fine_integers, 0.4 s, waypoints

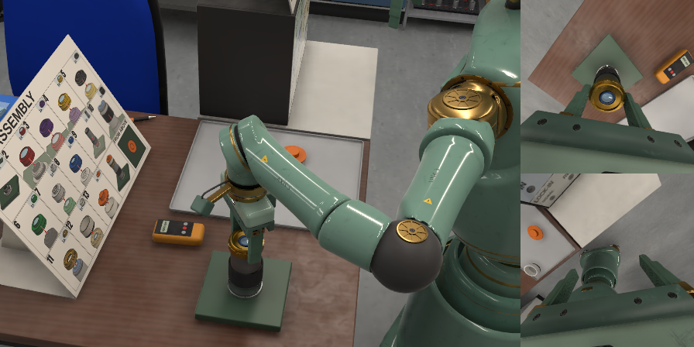R 380 -158 263, 0 0 -100, 0 -100 0, 110. L 354 487 136, 0 0 -100, 84 -54 0, 59. Base. Camera -87 1172 1032, 39 -63 -67, -84 -54 3
38030,-15769,26293,31407,13,-35,11000,35395,48683,13586,-27543,-15076,40,5872,0,0,0

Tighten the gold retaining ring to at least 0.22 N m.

38028,-15775,26294,31408,12,-31,11000,35359,48620,13424,-28766,-12670,17,5415,5,0,-1
